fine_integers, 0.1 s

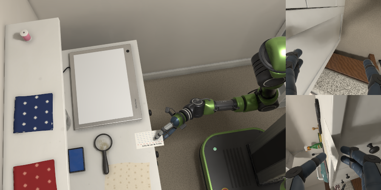R 527 -109 862, 84 48 -26, -23 -13 -97, 30, tips 0 -24 145, 12 24 147, -12 23 147. L 446 597 677, 33 34 -88, -94 6 -33, 126, tips 0 75 145, 12 -74 147, -12 -74 147. Camera 612 277 2332, -3 -38 -92, -99 15 -3
52704,-10919,86158,-16414,9529,-7234,2987,0,-2366,14517,1152,2357,14686,-1151,2305,14689,44619,59698,67653,-18688,18702,112,12610,0,7519,14542,1152,-7410,14652,-1151,-7410,14652

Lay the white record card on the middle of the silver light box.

52689,-10894,86196,-16428,9467,-7286,2805,0,-2266,14617,1152,2157,14686,-1152,2105,14689,44555,59704,67667,-18683,18688,104,12610,0,7520,14542,1151,-7410,14652,-1151,-7410,14652
